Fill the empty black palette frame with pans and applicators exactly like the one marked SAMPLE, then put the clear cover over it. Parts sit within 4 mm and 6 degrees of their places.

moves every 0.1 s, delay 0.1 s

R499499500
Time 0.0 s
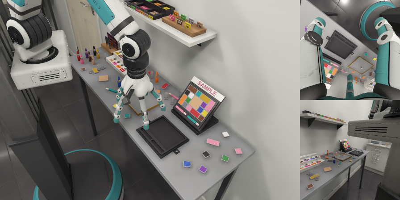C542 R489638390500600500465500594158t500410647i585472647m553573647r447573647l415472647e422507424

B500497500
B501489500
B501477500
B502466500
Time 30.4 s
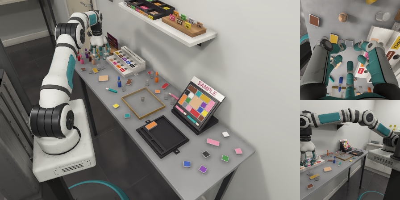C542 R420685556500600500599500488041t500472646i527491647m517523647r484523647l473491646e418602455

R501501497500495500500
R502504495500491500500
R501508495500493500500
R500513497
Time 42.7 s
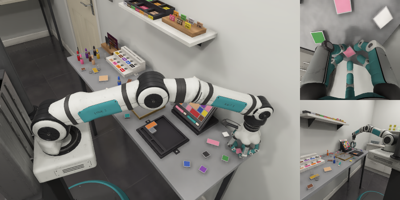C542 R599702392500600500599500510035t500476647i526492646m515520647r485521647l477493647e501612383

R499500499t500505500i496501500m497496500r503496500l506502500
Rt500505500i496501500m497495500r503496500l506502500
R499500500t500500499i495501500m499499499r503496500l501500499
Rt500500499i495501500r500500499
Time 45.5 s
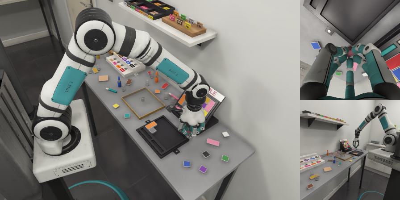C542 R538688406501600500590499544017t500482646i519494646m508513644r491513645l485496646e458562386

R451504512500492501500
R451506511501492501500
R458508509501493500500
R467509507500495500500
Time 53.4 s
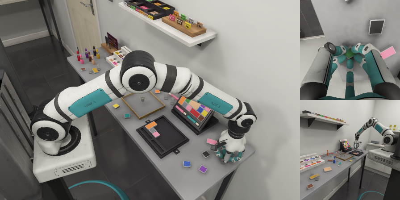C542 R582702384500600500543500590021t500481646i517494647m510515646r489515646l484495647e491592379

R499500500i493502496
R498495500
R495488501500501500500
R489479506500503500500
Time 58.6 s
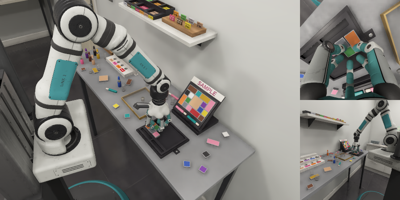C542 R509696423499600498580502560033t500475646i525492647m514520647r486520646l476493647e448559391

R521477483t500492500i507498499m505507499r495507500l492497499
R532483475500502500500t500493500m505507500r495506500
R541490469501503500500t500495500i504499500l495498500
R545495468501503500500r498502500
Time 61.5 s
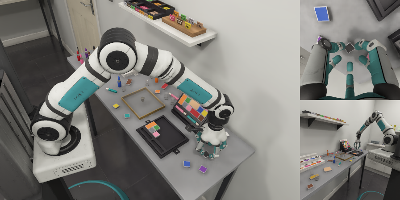C542 R562698388500600500586500551044t500470646i528491647m518525647r482524646l472491647e479577381

R499511499t500505500i495501500m497496500r503496500l505502500
R499506499t500505500i495502500m497496500r503496500l505502500
R500502500t500505500i495502500m497496500r503496500l505501500
Rt500505500i495502500m497496500r503496500l505501500
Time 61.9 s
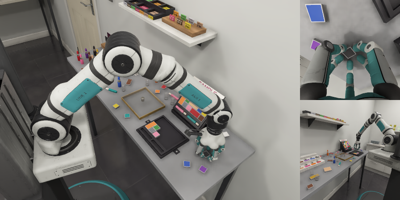C542 R562703388500600500586500551033t500476646i523493647m515520647r485520647l477493647e481579381

Rt500505500i494502500m497496500r503496500l505501500
R499499500t500499500i494502500m497495500r502498500l505502500
Rt500502499i496501498m498496498r502497498l504501498
R498500500t500506497i492503495m495493495r505493496l508503495
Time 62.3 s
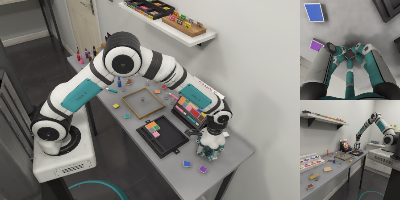C542 R562702389500600500586500551027t500478647i519494648m512517648r488517647l480494648e481579381

Rt500507497r504494496
R499500500m497495496r503495497l508502495
Ri494501497m499496499r501496498l507501497
Rt500502499m498496498r502496498
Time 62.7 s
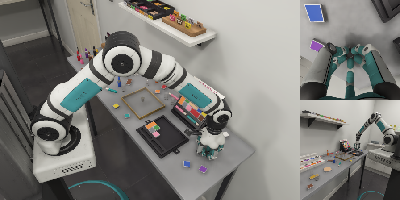C542 R562702389500600500586500551019t500484644i516495646m510515645r490515645l483495645e480579381

hold
hold
R498496501
R496489503
R492479507
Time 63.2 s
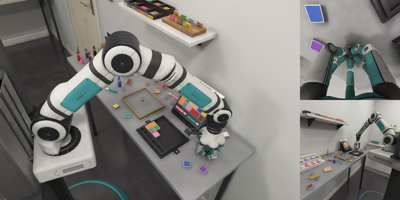C542 R562700389500600500586500551018t500483645i516495646m509514645r491514645l483494646e479577381

R486473512500499500500
R477473520
R469477527500498500500
R464484531
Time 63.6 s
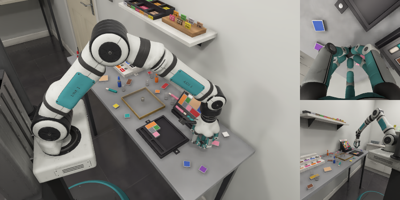C542 R552689398501600500585499553018t500483645i516495646m509514644r491514645l483494646e469569384

R464492533500498501500
R464497533500498501500
R463500533500498500500
R462501532501498500500
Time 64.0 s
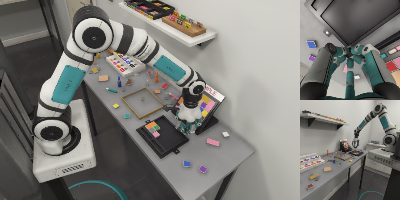C542 R536688413501600499583500555018t500483645i516495646m509514644r491514645l483494646e458563388

R462501531501498501500
R463504530500498501500
R464508529500498500500
R470511525501498500500
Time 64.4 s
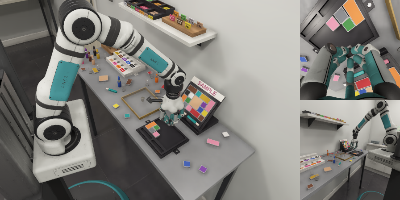C542 R519690427501600499582500558018t500483645i516495646m509514644r491514645l483494646e451560392

R477511519
R485508512501499501500
R490503507
R495500503
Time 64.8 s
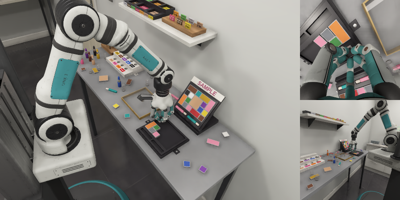C542 R512694433500600500581500559018t500483645i516495646m509514644r491514645l483494646e450560395

hold
hold
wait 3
R500499498
hold
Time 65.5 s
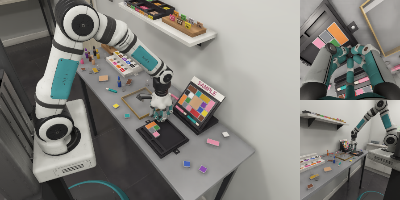C542 R512694434500600500581500559018t500483645i516495646m509514644r491514645l483494646e449560395

hold
hold
R498504498499500500500m500498499l505502498
R497508497498500501500t500501500i496501498r500498499l504502498
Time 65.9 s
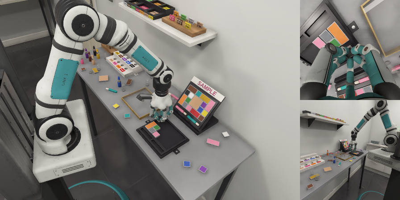C542 R512695433500600500581500559018t500483645i516495646m509514644r491514645l483494646e450560395

R498508498t500500499r500499499
R498506499t500499500i497501498m501499500l503501498
R496504499
R495502499r499499500
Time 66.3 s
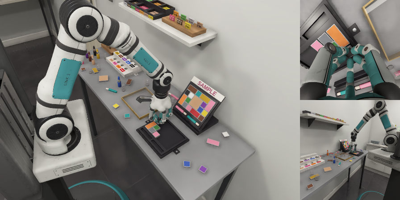C542 R511698433499600498581502559018t500482645i517495646m509514644r491514644l483495646e452561397

R497501499t500499501i499500500m502501501r498501501l501500500
Rt500496501i503499500m503504501r497504501l497499500
Rt500494502i506498501m504505502r496505502l495498501
Rt500495501i506498501m504505502
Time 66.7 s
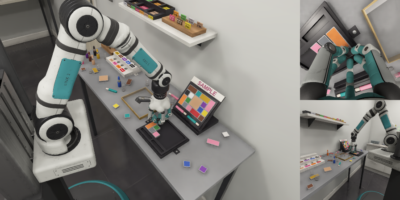C542 R510699433499600498581502559025t500479646i518494646m512516645r488517645l481494646e452561397

R499499499
hold
hold
R501492498500499500500
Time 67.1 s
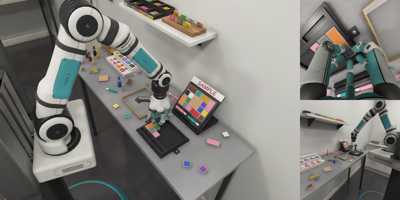C542 R510698433499600498581502559031t500476646i522493646m514519647r487519646l478493647e451561397

R505485497500497500500t500498500i502499500m501501500r498502500l498499500
R514480491500493500500t500497500i503499500m501502500r498503500l497499500
R524479485500488500500t500498500m501502500
R533480478501483500500
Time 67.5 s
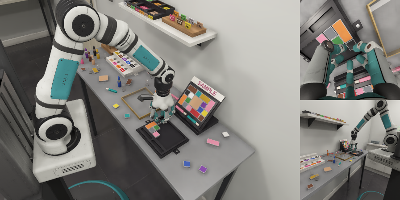C542 R516691430499600498574502567036t500474646i525492646m515521647r485521646l476492647e450560394

R540484473501480500500
R544489471501479499500
R546493473501479499500
R545494474500478499500
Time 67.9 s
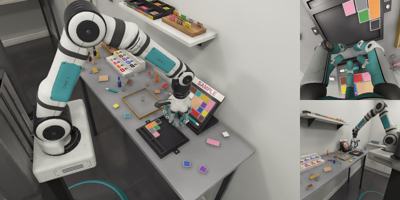C542 R536686419500600500549500587037t500474646i525492647m515521647r485522646l475492647e458563390

R545494476500477498500
R546495478501476497500
R548498480501475497500
R551502485500473498500
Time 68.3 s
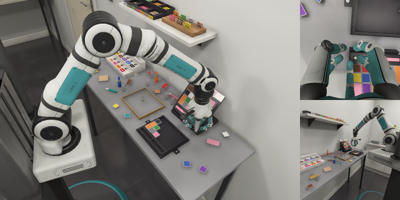C542 R557684409502600502514498599037t500474646i525492647m515521647r485522646l475492647e470570388

R553505492500472498500
R550510502500474498500
R545513510500479498500
R537514516500487498500
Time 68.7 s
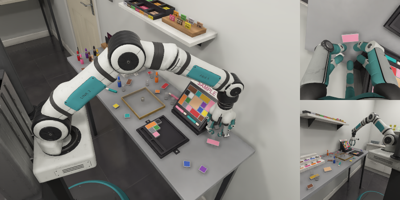C542 R579688410502600503476498597037t500474646i525492647m515521647r485522646l475492647e485586389

R528512518500494498500
R517508515
R510504510
hold
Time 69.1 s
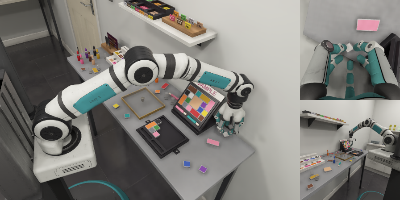C542 R588693416503600502471499596037t500474646i525492647m515521647r485522646l475492647e492597392

R500499501
R499499500
hold
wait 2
R500508498
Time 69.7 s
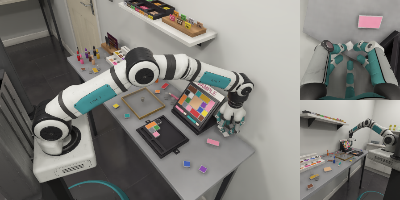C542 R589693417504600503471499596037t500474646i525492647m515521647r485522646l475492647e492597393

R502517498
R501516499
R500510500
R499507500
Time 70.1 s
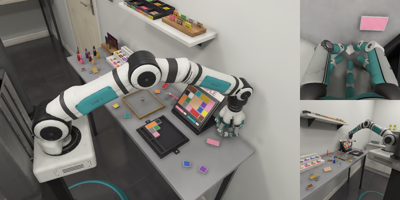C542 R589699416504600503471498596037t500474646i525492647m515521647r485522646l475492647e494600393

R499507500t500501500i499501500m499498500r500499500l502501500
R499505499t500505500i495502500m497495500r502496500l505502500
R500503499
R500501499t500505500i495501500m496495500r503497500l505501500
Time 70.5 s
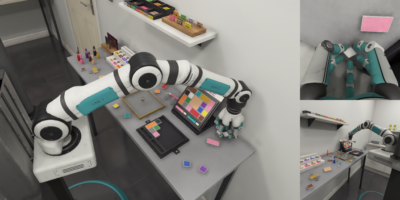C542 R589702416504600503471499596032t500476646i523493647m514519647r485520646l477493647e495602393

R499500499t500505500i495501500m496495499r503497500l505501500
Rt500499500i495501500m499499499r503497500l505501500
R499500499t500499500i500500499r503496500l505502500
Ri501500499r503496500l501500499
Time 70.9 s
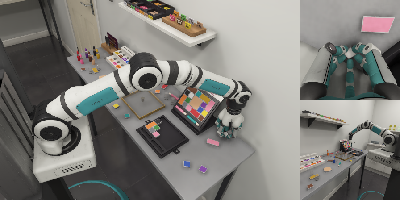C542 R589702416504600503471499596026t500478647i520494647m512517647r488516647l482494647e495602393

Rt500502499i497501498m499498499r500499499l503501498
Rt500505498i491503497m496494497r503495497l507502496
Rt500506497i489503496m495492496r503494496l509503496
hold
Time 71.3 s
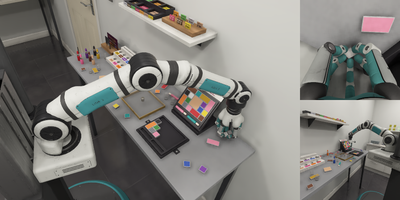C542 R589702416504600503471499596021t500481646i518494646m510515646r490515646l484495646e495601393

hold
hold
R498495498
R496487497
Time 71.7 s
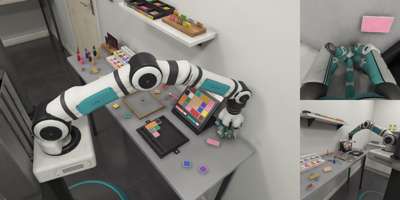C542 R589701416504600503471499596018t500483644i518494646m509514645r490514646l484495646e494601393

R490477492500498500500
R481472485500497500500
R471472480500496500500i492503496
R462476479500496501500
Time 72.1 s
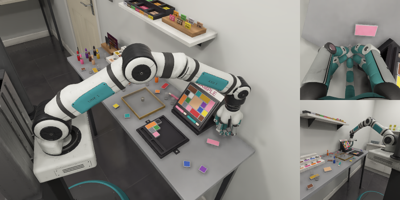C542 R582691411504600503467499594017t500482645i518494646m508513645r490513645l485495646e487588390

R455480484499496501500
R451485492499496501500
R449492502499495501500
R449499511499495502500
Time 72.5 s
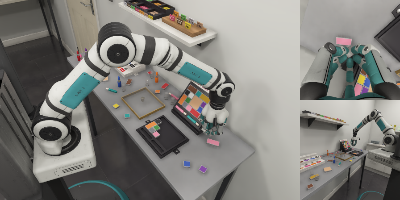C542 R561685407503600502461499592017t500482645i518494646m508513645r490513645l485495646e472572387

R451503517499494502500
R454506521499493502500
R454506522499493502500
R454506523499493501500
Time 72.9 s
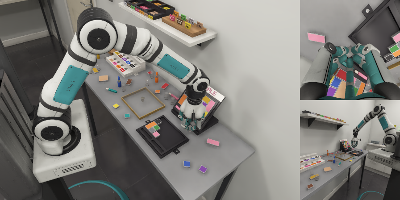C542 R540687416501600500452500588017t500482645i518494646m508513645r490513645l485495646e461564390

R454508522500493501500
R455511521500493501500
R461512517500494501500
R469510513501496501500
